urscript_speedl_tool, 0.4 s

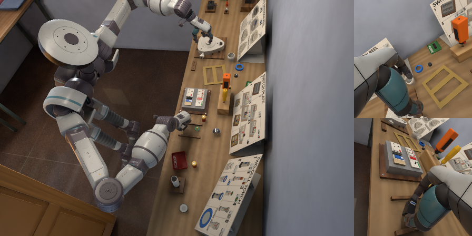R -117 1274 707, 4 100 3, 70 -5 71, 23, tips 22 28 153, 23 87 154, 9 54 84. L 35 1080 1217, 0 100 0, -98 0 18, 41, tips 21 -16 153, 21 -101 154, 9 -54 92. Base. Camera 1335, -11 85 51, 99 13 0

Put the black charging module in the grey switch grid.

speedl(in_tool([0.000, 0.006, -0.038, 0.00, 0.00, 0.00]), a=5) # right
rq_move(238) # right
set_thumb([0.000, 0.000, 0.000]) # right
set_index([0.000, 0.000, 0.000]) # right
set_middle([0.000, 0.000, -0.006]) # right
speedl(in_tool([0.000, 0.000, 0.000, 0.00, 0.00, 0.00]), a=5) # left
rq_move(166) # left
set_thumb([0.000, 0.000, 0.000]) # left
set_index([0.000, 0.000, 0.000]) # left
set_middle([0.000, 0.000, 0.000]) # left
set_base([0.000, 0.000, 0.000])
